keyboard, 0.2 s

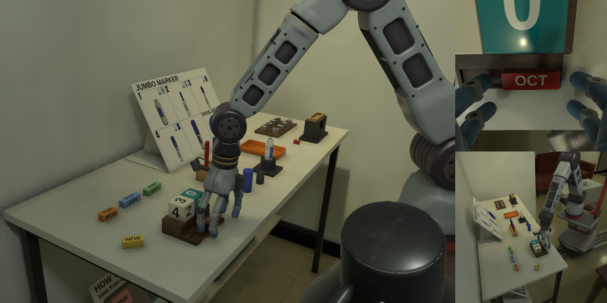R 5 508 823, -5 100 2, 48 0 88, 86, tips 18 -51 147, 18 51 147, -18 51 147, -18 -51 147. Base. Camera 536, 2 37 93, 100 -5 0

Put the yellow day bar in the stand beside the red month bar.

> a4 r27 s2 q1 x1
